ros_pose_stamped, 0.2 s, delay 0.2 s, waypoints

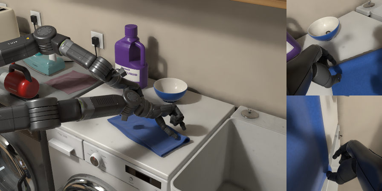R 841 -97 885, 57 -50 -65, 73 67 13, 23, tips 15 20 124, 15 73 126, 6 44 74, -10 40 66, -21 39 60. L 711 96 887, 21 -30 -93, -82 -58 0, 16, tips 15 -26 124, 16 -70 125, 6 -44 73, -9 -40 65, -21 -39 59. Camera 531 -1107 1615, 15 86 -49, 99 -17 1
right_pose: {position: {x: 0.8406, y: -0.0972, z: 0.8849}, orientation: {x: 0.392, y: 0.819, z: -0.113, w: 0.404}}
right_gripper: {position: 0.0232}
right_thumb: {thumb_x: 0.0148, thumb_y: 0.0205, thumb_z: 0.1244}
right_index: {index_x: 0.0153, index_y: 0.0735, index_z: 0.1256}
right_middle: {middle_x: 0.0063, middle_y: 0.0438, middle_z: 0.0741}
right_ring: {ring_x: -0.0101, ring_y: 0.0401, ring_z: 0.0664}
right_little: {little_x: -0.0212, little_y: 0.0387, little_z: 0.0597}
left_pose: {position: {x: 0.7111, y: 0.0957, z: 0.8870}, orientation: {x: 0.873, y: -0.452, z: 0.163, w: 0.085}}
left_gripper: {position: 0.0158}
left_thumb: {thumb_x: 0.0151, thumb_y: -0.0259, thumb_z: 0.1239}
left_index: {index_x: 0.0156, index_y: -0.0698, index_z: 0.1254}
left_middle: {middle_x: 0.0065, middle_y: -0.0436, middle_z: 0.0728}
left_ring: {ring_x: -0.0095, ring_y: -0.0403, ring_z: 0.0647}
left_little: {little_x: -0.0210, little_y: -0.0394, little_z: 0.0586}

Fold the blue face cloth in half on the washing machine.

right_pose: {position: {x: 0.8379, y: -0.0986, z: 0.8986}, orientation: {x: 0.392, y: 0.819, z: -0.112, w: 0.404}}
right_thumb: {thumb_x: 0.0148, thumb_y: 0.0198, thumb_z: 0.1245}
right_index: {index_x: 0.0152, index_y: 0.0735, index_z: 0.1256}
right_middle: {middle_x: 0.0063, middle_y: 0.0439, middle_z: 0.0743}
right_ring: {ring_x: -0.0102, ring_y: 0.0399, ring_z: 0.0659}
right_little: {little_x: -0.0218, little_y: 0.0396, little_z: 0.0591}
left_pose: {position: {x: 0.7106, y: 0.0951, z: 0.8999}, orientation: {x: 0.873, y: -0.452, z: 0.164, w: 0.084}}
left_gripper: {position: 0.0219}
left_thumb: {thumb_x: 0.0147, thumb_y: -0.0209, thumb_z: 0.1245}
left_index: {index_x: 0.0150, index_y: -0.0733, index_z: 0.1260}
left_middle: {middle_x: 0.0065, middle_y: -0.0437, middle_z: 0.0737}
left_ring: {ring_x: -0.0096, ring_y: -0.0405, ring_z: 0.0657}
left_little: {little_x: -0.0209, little_y: -0.0395, little_z: 0.0596}
